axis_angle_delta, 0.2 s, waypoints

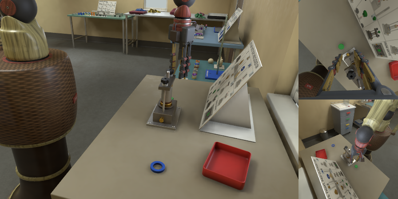R 645 -46 962, 1 1 -100, 66 -75 0, 42. Base. Camera 495 -913 1263, 4 89 -44, 100 -3 3

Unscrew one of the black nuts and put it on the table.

position: -0.6 -2.3 4.1; rotation: -0.02 0.03 -1.00 15.2
base: 0.0 0.0 0.0
